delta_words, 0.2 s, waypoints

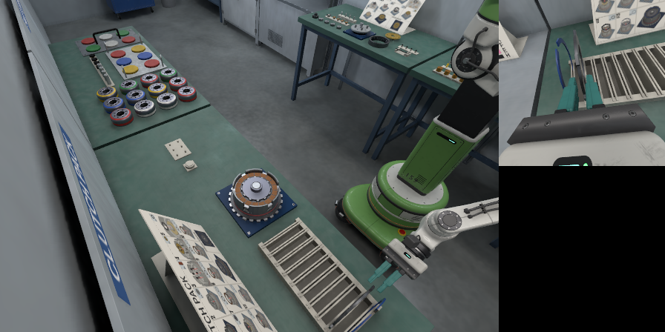R 346 730 224, -71 50 -50, -58 0 82, 18. Base. Camera 1721, 1 75 66, 100 -1 0

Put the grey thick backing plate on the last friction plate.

R left 4 down 2 near 3 tipaway 0 B500500500
